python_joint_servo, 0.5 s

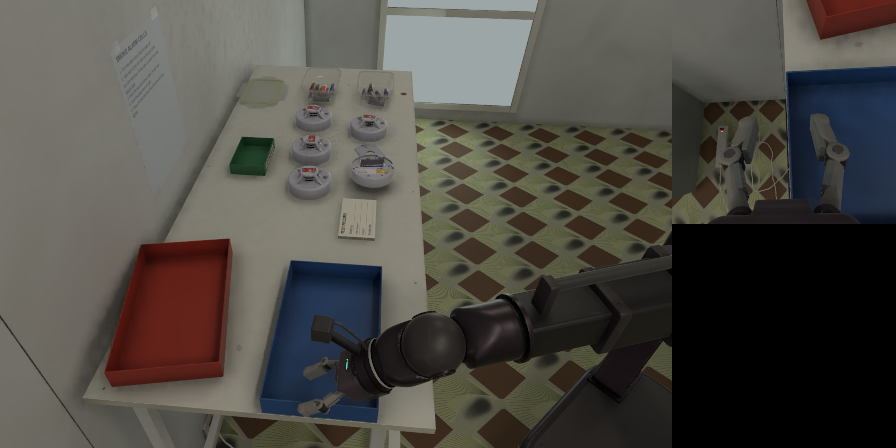R joints 26 83 87 -21 -43 -152, 740 -392 80, 54 -54 -64, -71 -71 0, 42. Torso joints 554. Camera 938 -102 682, -49 -58 -66, -77 64 0
arm.servo_j([0.456, 0.083, 0.087, -0.372, -0.755, -2.650])
arm.gripper.move(0.042)
torso.move(0.554)

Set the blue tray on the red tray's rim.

arm.servo_j([0.455, 0.082, 0.086, -0.383, -0.742, -2.641])
torso.move(0.529)
